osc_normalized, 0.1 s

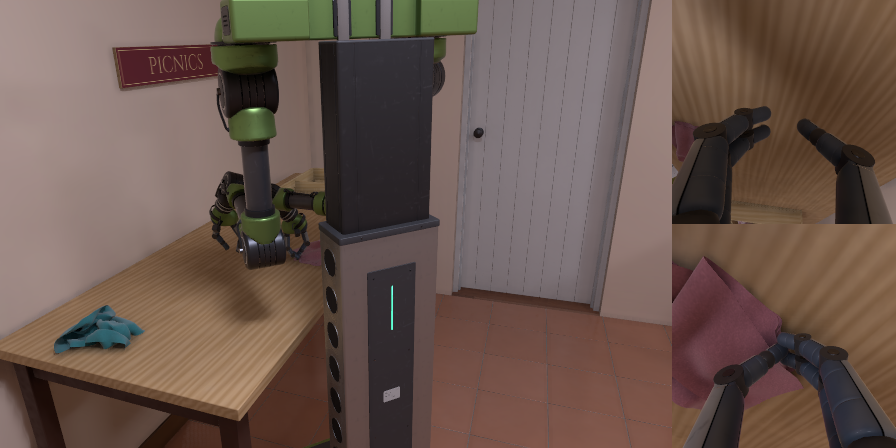R 506 -9 21, 4 -4 -100, 11 99 -3, 0, tips 0 -4 144, 12 2 146, -12 1 145. L 483 217 106, 14 -17 -98, 63 77 -5, 28, tips 0 23 145, 12 -22 147, -12 -22 147. Base. Camera -1060 515 726, 86 -37 -34, -41 -91 -3

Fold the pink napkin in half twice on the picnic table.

[0.003, -0.007, 0.031, 0.022, -0.028, 0.045, 1.00, 0.000, 0.000, 0.000, 0.000, 0.000, 0.000, 0.000, 0.000, 0.000, 0.000, 0.000, 0.000, 0.000, 0.000, 0.000, 0.54, 0.000, 0.000, 0.000, 0.000, 0.000, 0.000, 0.000, 0.000, 0.000, 0.000, 0.000, 0.000]
